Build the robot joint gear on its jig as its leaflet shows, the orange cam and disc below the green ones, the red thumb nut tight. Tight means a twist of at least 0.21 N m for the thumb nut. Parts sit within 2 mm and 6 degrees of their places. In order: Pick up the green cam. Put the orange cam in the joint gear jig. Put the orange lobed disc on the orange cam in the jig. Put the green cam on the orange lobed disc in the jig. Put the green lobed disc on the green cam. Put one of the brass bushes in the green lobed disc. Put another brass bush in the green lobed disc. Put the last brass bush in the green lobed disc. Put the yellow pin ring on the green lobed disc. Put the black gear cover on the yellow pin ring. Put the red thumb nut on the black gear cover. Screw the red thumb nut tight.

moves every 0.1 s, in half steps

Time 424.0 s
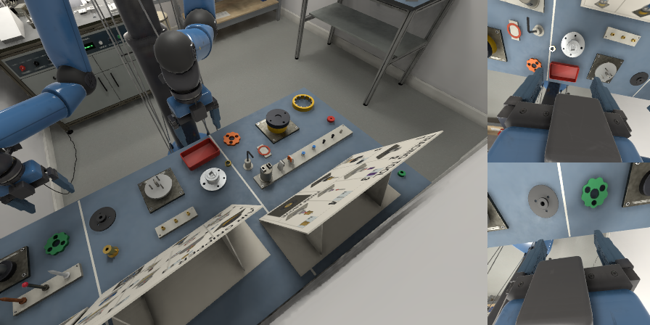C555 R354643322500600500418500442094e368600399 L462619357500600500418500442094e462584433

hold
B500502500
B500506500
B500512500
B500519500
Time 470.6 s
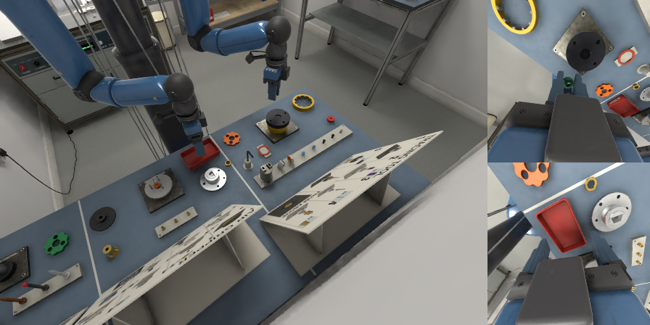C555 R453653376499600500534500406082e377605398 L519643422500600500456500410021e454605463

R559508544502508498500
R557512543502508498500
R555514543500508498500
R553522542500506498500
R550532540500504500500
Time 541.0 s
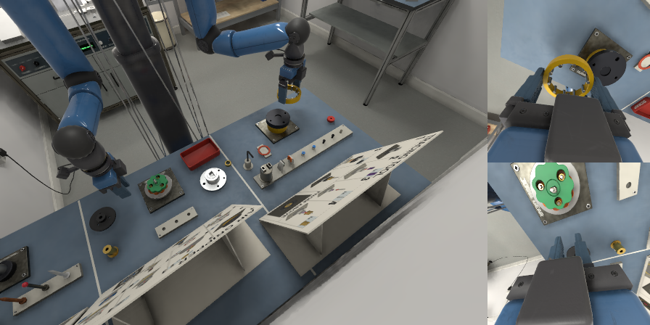C555 R398653331500600500538500408025e367605404 L533647428500600501437501422091e461605459

R454506473500528500500 L427492446498512500500
R458508476500530500504 L421494445498512500500
R460512476500532502500 L415494441500512502500
R459516478498532502504 L412494439500512502500
R461520479498532502500 L411498434498514502500
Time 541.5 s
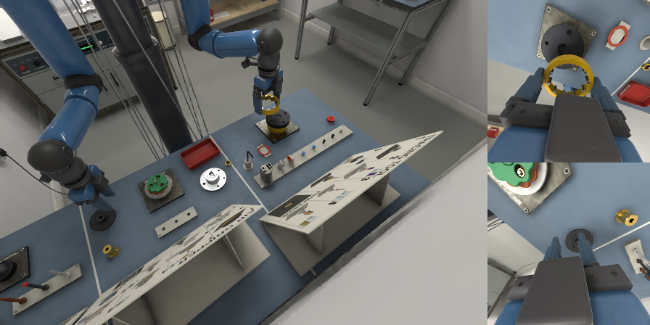C555 R386656324500600500510500401036e369605402 L510645412501600501429501430091e453605465

R463522481500532500503 L411498433498514502500
R467524480500532500500 L411500433500514502500
R473526483500530500503 L413500433500514502500
R480526486500528500500 L413500433498514502500
R485524491500524502500 L414500435498514502500
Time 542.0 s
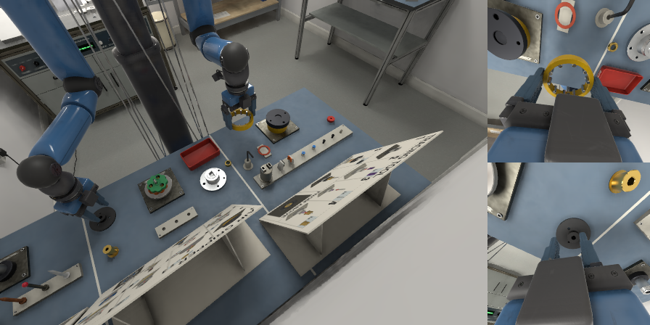C555 R378663319500600500480500402042e369605399 L485645394501600500420501440091e456605466

R489522494500520502500 L414500437500514502500
R491522496500518500500 L414500437500514502500
R494520497500514500500 L418500436498514502500
R496516497500508500500 L420500436498514502500
R498512498498504500500 L420500436500514502500
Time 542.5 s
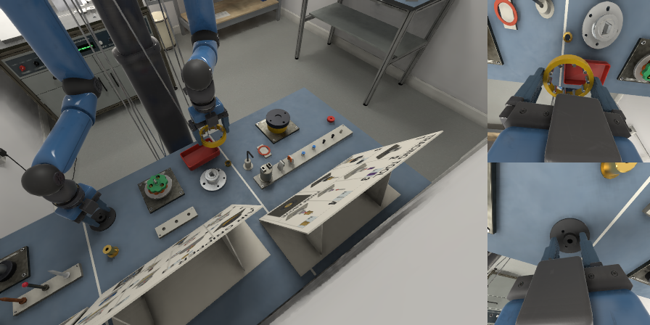C555 R375669318500600500466500406042e369605397 L462646377501600500413501452091e459605454

R500508498 L422500437500512502500
R500504500 L424498439500510502500
L427498444500510500500
L431500446500510500500
L433500447498508502500
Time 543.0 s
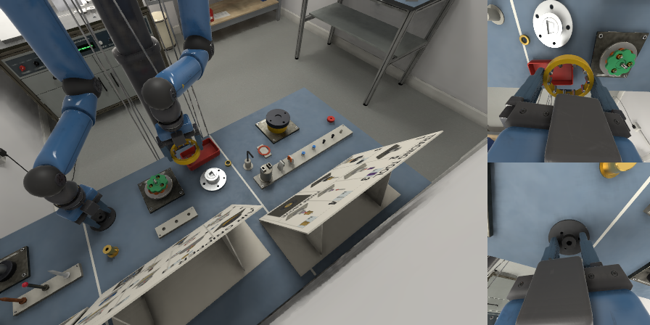C555 R375670318500600500465500406042e369605397 L443646362501600501408501460091e455602438

L436500449498508502500
L441502454500506502500
L445504455500504502500
L447508458500504500500
L450514462
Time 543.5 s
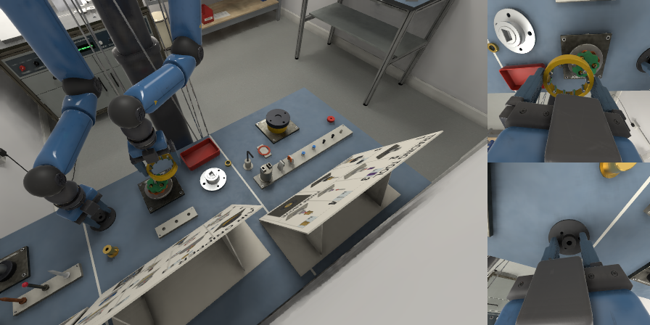C555 R375670318500600500465500406042e369605397 L425648348500600501406501466091e448597424

L457518470
L471522480
L485524491
L494524497
L498524500
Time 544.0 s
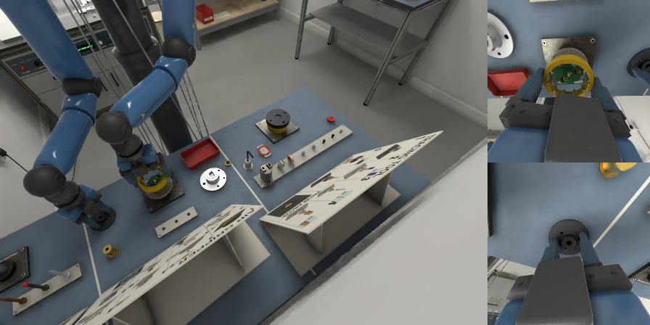C555 R375670318500600500465500406042e369605397 L418654343500600501406501466091e444594418

L500518500
L500512500
hold
hold
hold
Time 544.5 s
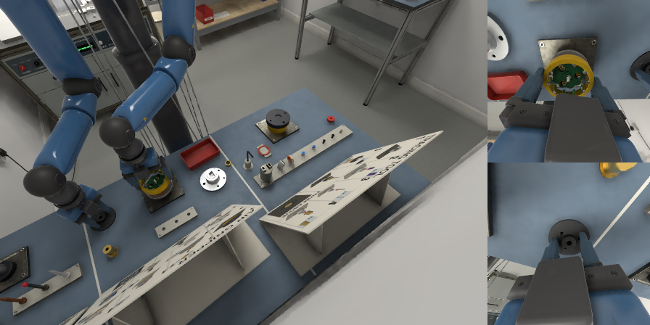C555 R375670318500600500465500406042e369605397 L418657343500600500406500466091e444593418

hold
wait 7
L500500500
L498502498
L498504498
L500504500
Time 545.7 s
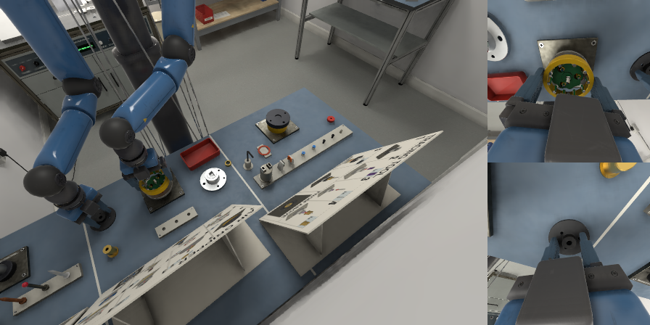C555 R375670318500600500465500406042e369605397 L418658342500600500406500466091e444593418

L500506502
L500506502
L500506500
L500506500
L500506500
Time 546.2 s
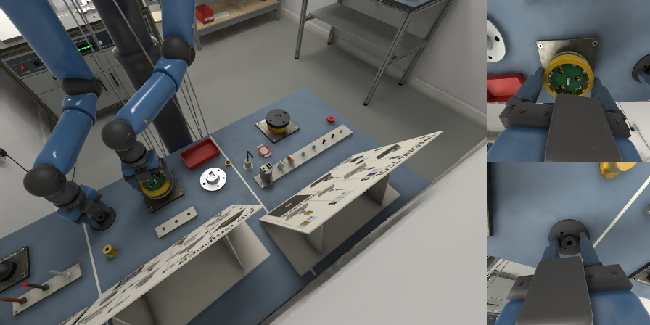C555 R375670318500600500465500406042e369605397 L418660343500600500406500466091e444593418

L500506500
L500506500
L500506500
L500506500
L500508500
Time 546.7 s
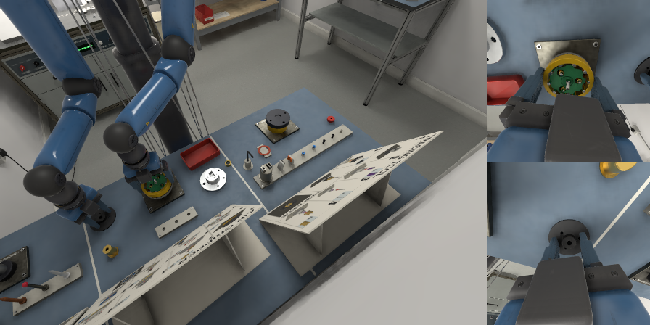C555 R375670318500600500465500406042e369605397 L418662342500600500406500466091e444593417

L500508502
L500506502
hold
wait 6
R500500500500500500496 L500500500500500500514
R500500500500500500494
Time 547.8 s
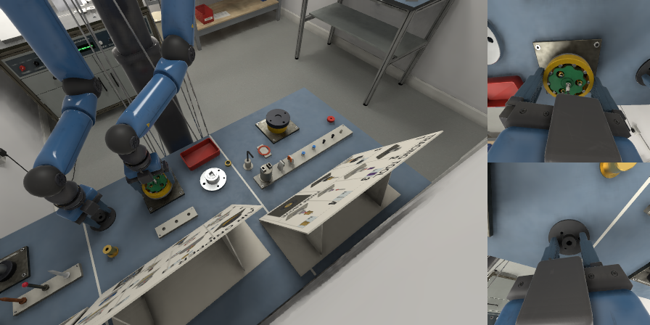C555 R375670318500600500465500406042e369605397 L418664343500600500406500466091e444593417

R500502500
hold
R500500500500500500464
L500500500
hold
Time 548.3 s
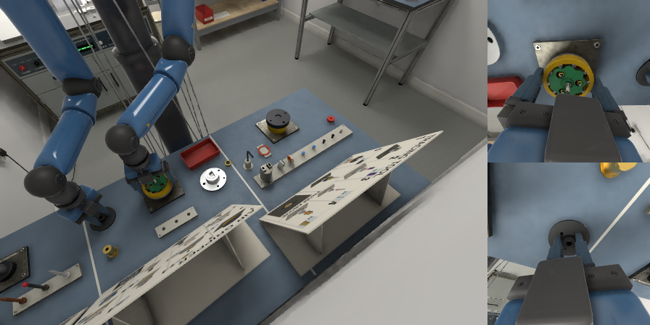C555 R375671318500600500465500406027e369605397 L418664343500600500406500466094e444593417

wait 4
L500496500
L500492500
L500484502
L502476502
L502470500
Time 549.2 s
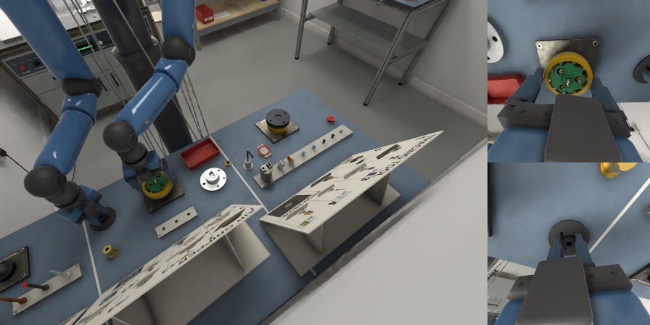C555 R375671318500600500465500406027e369605397 L418661343500600500406500466094e444593418

L500464500
L502462502
L507462505
L524468515
L543474522
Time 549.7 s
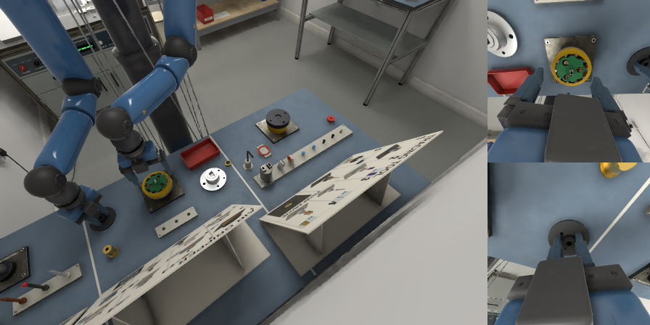C555 R375671318500600500465500406027e369605397 L420650344500600500406500466094e445595420

L561482532
L573486536
L574490538
L572494538
L574496538
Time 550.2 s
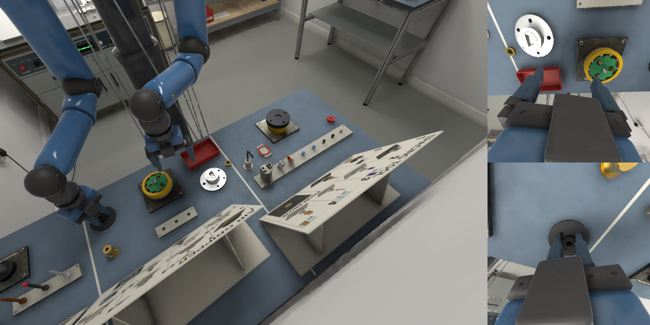C555 R375671318500600500465500406027e369605397 L439647354500600500406500466094e453600432

L578496539500500498493
L582496538500498498500
L584496540500496500488
R500496500 L586498542500494500500
R500492500 L588498543500494498495
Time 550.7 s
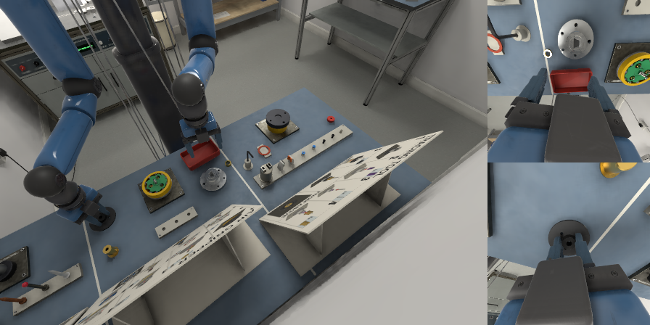C555 R375670318500600500465500406027e369605397 L462646365499600500407499464082e459604443

R500486502 L592498544500492498500
R500480502 L594500544500490498495
R500474500 L594500540500488498500
R502472500502502500500 L594502540502488498496
R504468501502506500500 L596500540502486500500
